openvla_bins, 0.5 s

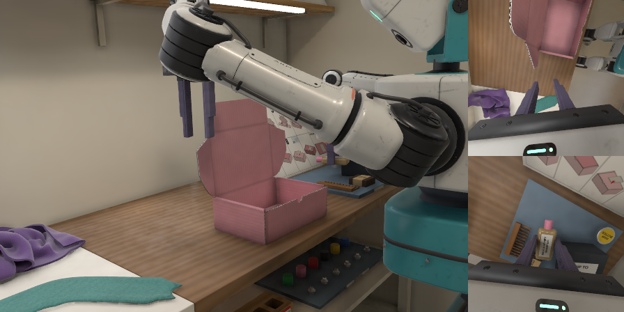R 325 11 1395, 5 98 20, 45 -20 87, 44. L -74 -51 896, 4 98 20, 91 5 -41, 39. Base. Camera 380, -4 -98 -20

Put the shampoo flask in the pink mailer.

112 106 79 128 143 130 77 128 128 128 128 128 128 79 128 128 128
